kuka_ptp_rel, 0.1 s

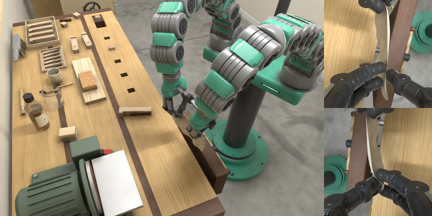R joints -2 17 -8 9 23 31 29, 709 29 992, -4 23 -97, 97 -22 -9, 0, tips 0 -6 145, 12 5 148, -12 8 144. L joints -4 19 3 6 10 36 -10, 734 133 992, -13 -23 -97, -97 23 8, 0, tips 0 18 145, 12 3 145, -12 0 145. Camera 1205 427 1670, -50 -48 -72, -70 71 0

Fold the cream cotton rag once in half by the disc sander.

R: GRIP(0.1)
R: SET_thumb({thumb_x 0.0, thumb_y -1.8, thumb_z 1.2})
R: SET_index({index_x 0.0, index_y 1.2, index_z 1.1})
R: SET_middle({middle_x 0.0, middle_y 1.1, middle_z 1.1})
L: SET_thumb({thumb_x 0.0, thumb_y -1.0, thumb_z -1.0})
L: SET_index({index_x 0.0, index_y 0.0, index_z -1.0})
L: SET_middle({middle_x 0.0, middle_y 1.0, middle_z -1.1})
